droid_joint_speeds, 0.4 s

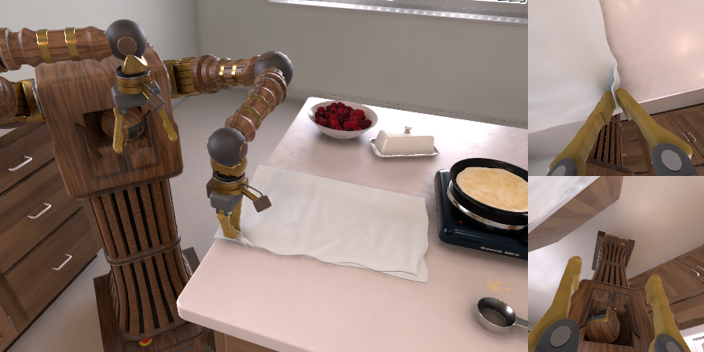R joints 128 7 85 91 127 90 -98, 362 42 1096, 0 0 -100, 0 -100 0, 100. L joints 111 28 68 81 -70 -81 -89, 538 164 937, -1 0 -100, 68 -73 -1, 2. Torso joints 324. Camera 1116 -41 1514, -73 35 -58, 43 90 1

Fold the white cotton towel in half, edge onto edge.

[0.00, 0.00, 0.00, 0.00, 0.00, 0.00, 0.00, 0.00, 0.11, 0.00, 0.02, -0.04, 0.08, -0.11, -0.04, 1.00, 0.000]
